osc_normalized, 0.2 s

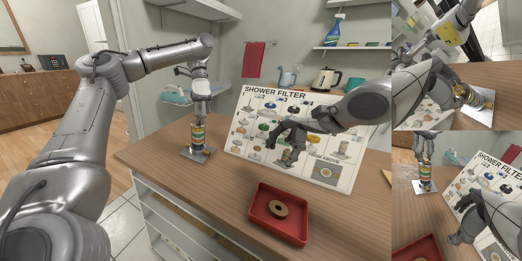R 581 67 1004, -16 20 -97, 76 64 1, 68, tips 12 9 134, 26 92 136, 7 93 136, -11 43 71. L 579 363 1044, 0 0 -100, 71 71 0, 38, tips 14 -24 134, 26 -78 135, 7 -78 135, -11 -44 69. Head 35 28. Camera 130 54 1281, 72 51 -47, 58 -81 0

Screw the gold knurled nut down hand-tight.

[0.000, 0.000, 0.000, 0.000, 0.000, 0.000, -0.30, 0.000, 0.000, 0.000, 0.000, 0.000, 0.000, 0.000, 0.000, 0.000, 0.000, 0.000, 0.000, -0.003, 0.000, -0.003, -0.001, 0.002, 0.195, 0.27, 0.000, 0.000, 0.000, 0.000, 0.000, 0.000, 0.000, 0.000, 0.000, 0.000, 0.000, 0.000, 0.000, 0.000]
